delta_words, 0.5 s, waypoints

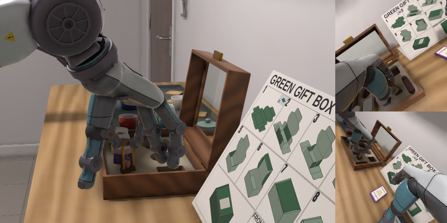R -53 258 671, 0 100 0, 74 0 67, 119, tips 21 -14 152, 30 130 154, 6 130 155. L -82 324 990, 2 100 -2, -99 2 -12, 18, tips 22 -37 153, 30 -72 154, 5 -79 154. Base. Camera 423, 0 26 97, 100 -1 0

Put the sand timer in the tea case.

R right 0t500500500i500500500m500500500 L down 11 close 15t501493498i500504499m501503499
